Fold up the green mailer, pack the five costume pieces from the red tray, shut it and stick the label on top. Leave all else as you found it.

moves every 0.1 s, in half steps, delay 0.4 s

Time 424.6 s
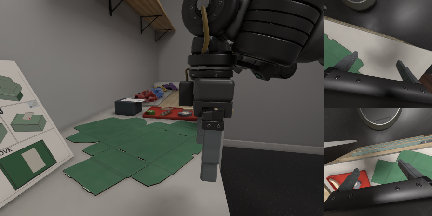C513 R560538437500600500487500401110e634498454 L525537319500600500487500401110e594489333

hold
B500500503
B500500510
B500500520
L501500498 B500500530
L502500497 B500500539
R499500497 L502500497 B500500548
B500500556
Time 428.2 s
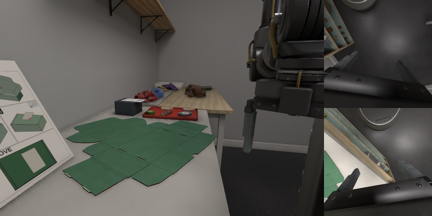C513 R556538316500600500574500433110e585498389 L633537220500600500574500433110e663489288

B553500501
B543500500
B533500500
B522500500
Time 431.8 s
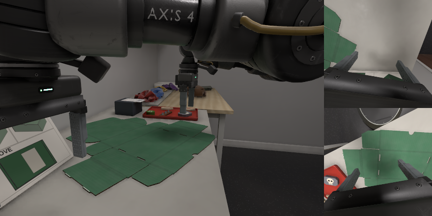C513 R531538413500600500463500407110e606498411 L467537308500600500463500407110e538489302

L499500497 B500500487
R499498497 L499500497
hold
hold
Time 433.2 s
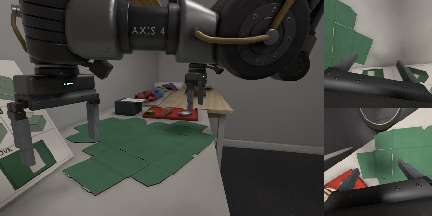C513 R539538422500600500452500412110e614498412 L464537326499600500452500412110e534489313

L477476572508532523500
L482474584508538523500
L489470595509542524500
L500468608511548525500e499500497
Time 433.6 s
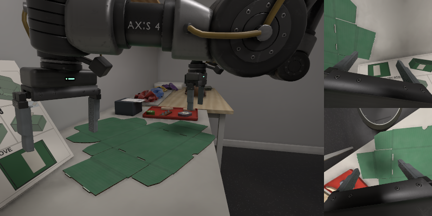C513 R539538422500600500452500412110e614498412 L460534333491600502443497418110e533489313

L514470619513552526500e500502496
L531468631515558527500e496500495
L546466633515562527500e489496496
L561460639516566525500e481490496
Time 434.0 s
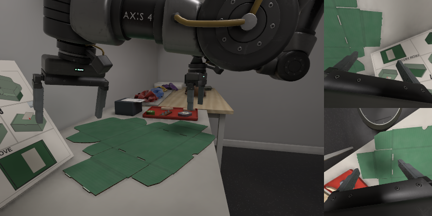C513 R539538422500600500452500412110e614498412 L456528350476596512424489436110e530488312

L574454635517568523500e473484498
L586448628517570523500e464478498
L595446615515570522500e456472500
L604448599511570520500e446462501
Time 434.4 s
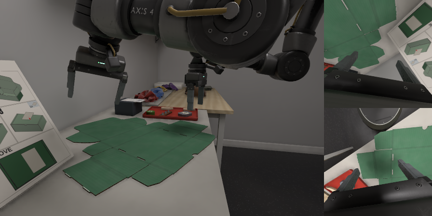C513 R539538422500600500452500412110e615498412 L461522376467589532408477469110e529488312

L614456579509570517500e441454503
L617468553505566512500e439450502
L616484530499560506500e441446506
L611496511492550502500e443440511
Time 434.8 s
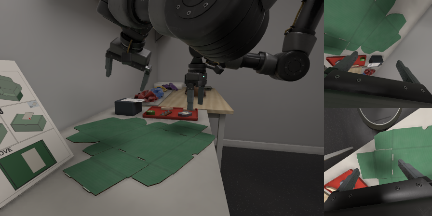C513 R539538422500600500452500412110e614498412 L478512403474579555409461512110e522483312

L602506494486538496500e447436516
L589514482481526493500e450434522
L573520470477514491500e454432524
L555524460474506492500e458432524
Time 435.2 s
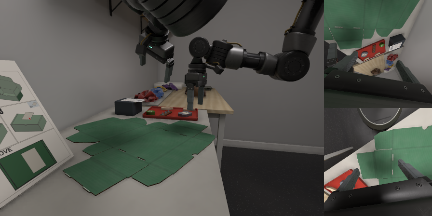C513 R539538422500600500452500412110e614498412 L502505416495576565428452550110e510473312

L538528450472498496500e463430525
L524532442471494497500e467430525
L512532435470490499500e470432520
L499530430471488502500e476436518
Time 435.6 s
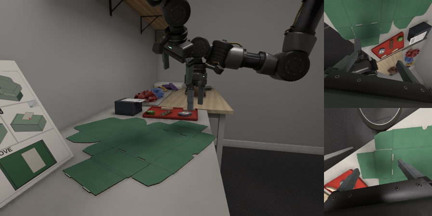C513 R539538422500600500452500412110e614498412 L521508413510583555439462569110e500460316

L487528426471486502500e478438515
L478524425472486505500e481444512
L475520428474486506500e484446512
L473516431477484508500e488452509
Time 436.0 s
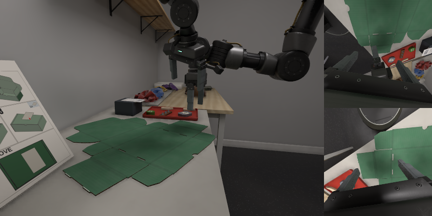C513 R539538422500600500452500412110e614498412 L527515401510592537435477573110e493446321

L471512437480484507500e490460506
L473508443483486506500e493466505
L475506451485490505500e494468506
L480504463488492505500e495474504
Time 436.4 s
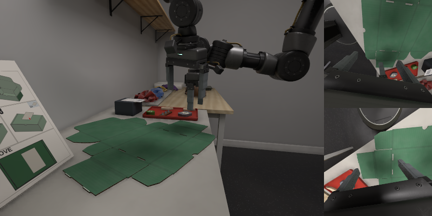C513 R539538422500600500452500412110e614498412 L523520385504598519428489569110e489434323

L485502473491494504500e497480505
L491500483495496501500
hold
hold
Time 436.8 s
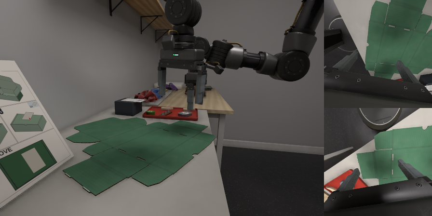C513 R539538422500600500452500412110e614498412 L518522373498600507422494562110e487427324

L500500500
hold
hold
R496498500502498501500
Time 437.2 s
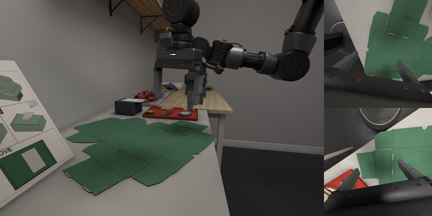C513 R539538422500600500452500412110e614498412 L515522369497600503420495560110e487424324

R481494501504494505500
R457486503509490512500
R430478501516482521500
R407466497521474528500
R389456489524466535500
R376446479525460540500
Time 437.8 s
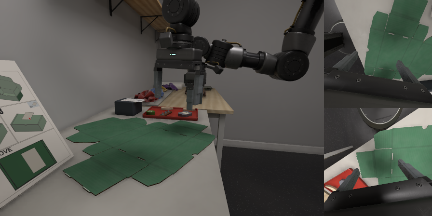C513 R537537422499600501454501411110e614498413 L515522369496600503420495560110e487424324

R371440467526454543500
R370438453526446543500e438462559
R381442438527438541500e436452567
R399452428525432537500e437444570
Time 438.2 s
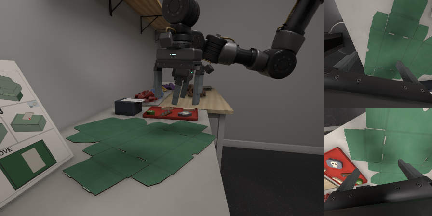C513 R519531421478597513470506405110e606495420 L515522369496600503420495560110e487424324

R422470427521428531500e440436572
R451492437520428521500e443428571
R477514448518428508500e444420569
R502534460515432495500e441412558
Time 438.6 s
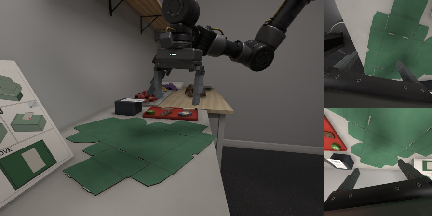C513 R492519412446582517503522402110e593487432 L515522369496600503420495560110e487424324

R523546472509438480500e436404546
R542550492507450465500e434400531
R557546521507464456500e438400520
R564534553510476450500e443400511
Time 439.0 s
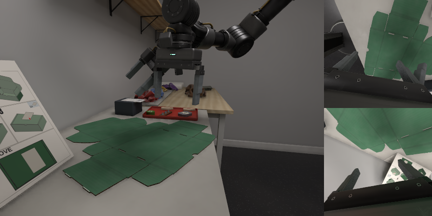C513 R481516399430571496545540420110e580472447 L515522369496600503420495560110e487424324

R565520584515488446500e450402503
R560504599517500450500e457412498
R556488606519510455500e464418498
R547478599519514463500e472430496
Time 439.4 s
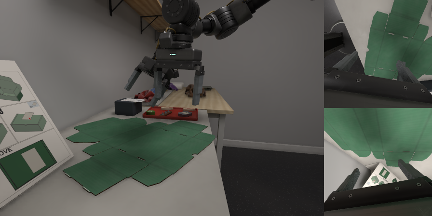C513 R488526397450584479577531445110e567452454 L515522369497600503420495560110e487424324

R538472586518514469500e477444491
R529474565514514476500e483458490
R519480543509510484500e490470494
R510488522505506491500
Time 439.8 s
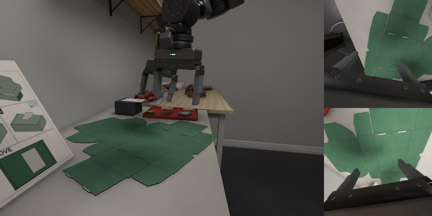C513 R501528416482598488585509448110e559434455 L515522370497600503420495560110e487424324

hold
hold
hold
hold
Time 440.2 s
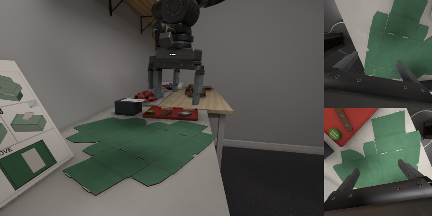C513 R507523431499600499581500441110e556424454 L515522369497600503420495560110e487424324

R482468478 L516468521
R461438455 L534436545
R449436436 L550432566e528452580
R451454433 L552446569e536440590
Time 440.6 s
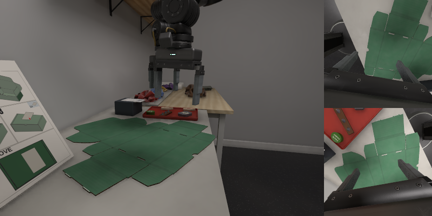C513 R507522432500600500580500440110e555424454 L515522369497600503420495560110e487424324

R467474453 L535468548e529452565
L513488517e512484523
L502500501500500500500e500502500
L498502499e500500500
